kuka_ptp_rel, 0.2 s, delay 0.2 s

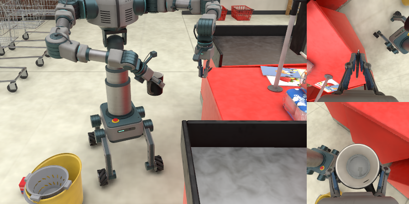R joints 81 20 -90 83 -64 57 117, 473 92 823, -28 65 -71, 92 38 -1, 76. L joints 100 41 -98 79 -87 91 -13, 579 281 885, -6 8 -100, -78 -62 0, 11. Torso joints 281. Base. Camera 1583 -314 1405, -81 29 -50, 34 94 -1

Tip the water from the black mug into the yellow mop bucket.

R: PTP_REL {A1 -0.49, A2 1.18, A3 0.05, A4 0.79, A5 0.30, A6 0.72, A7 -1.39}
R: GRIP(65.8)
L: GRIP(0.1)
